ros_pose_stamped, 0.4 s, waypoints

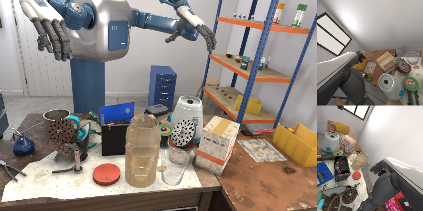R 394 -601 1235, 0 0 -100, 100 0 0, 136, tips 21 -15 175, 30 148 177, 6 149 178, -18 150 173, -40 147 146. L 714 -94 1250, 0 0 -100, -100 0 0, 136, tips 21 51 151, 30 -183 151, 6 -179 154, -18 -183 147, -43 -173 124. Camera 1169 -1088 1436, -46 78 -43, 83 54 10
right_pose: {position: {x: 0.3938, y: -0.6015, z: 1.2346}, orientation: {x: -0.707, y: -0.707, z: 0.000, w: 0.002}}
right_gripper: {position: 0.1363}
right_thumb: {thumb_x: 0.0212, thumb_y: -0.0154, thumb_z: 0.1753}
right_index: {index_x: 0.0299, index_y: 0.1484, index_z: 0.1770}
right_middle: {middle_x: 0.0056, middle_y: 0.1491, middle_z: 0.1780}
right_ring: {ring_x: -0.0178, ring_y: 0.1497, ring_z: 0.1727}
right_little: {little_x: -0.0399, little_y: 0.1470, little_z: 0.1459}
left_pose: {position: {x: 0.7140, y: -0.0940, z: 1.2502}, orientation: {x: -0.707, y: 0.707, z: 0.002, w: 0.000}}
left_gripper: {position: 0.1363}
left_thumb: {thumb_x: 0.0210, thumb_y: 0.0514, thumb_z: 0.1513}
left_index: {index_x: 0.0300, index_y: -0.1827, index_z: 0.1506}
left_middle: {middle_x: 0.0055, middle_y: -0.1795, middle_z: 0.1537}
left_ring: {ring_x: -0.0179, ring_y: -0.1834, ring_z: 0.1474}
left_little: {little_x: -0.0428, little_y: -0.1731, little_z: 0.1240}

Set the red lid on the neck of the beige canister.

right_pose: {position: {x: 0.4008, y: -0.6012, z: 1.2223}, orientation: {x: -0.711, y: -0.703, z: 0.000, w: 0.002}}
left_pose: {position: {x: 0.7160, y: -0.1042, z: 1.2461}, orientation: {x: -0.706, y: 0.708, z: -0.015, w: -0.014}}
left_thumb: {thumb_x: 0.0214, thumb_y: 0.0464, thumb_z: 0.1530}
left_index: {index_x: 0.0300, index_y: -0.1758, index_z: 0.1567}
left_middle: {middle_x: 0.0055, middle_y: -0.1758, middle_z: 0.1581}
left_ring: {ring_x: -0.0180, ring_y: -0.1764, ring_z: 0.1536}
left_little: {little_x: -0.0413, little_y: -0.1698, little_z: 0.1280}
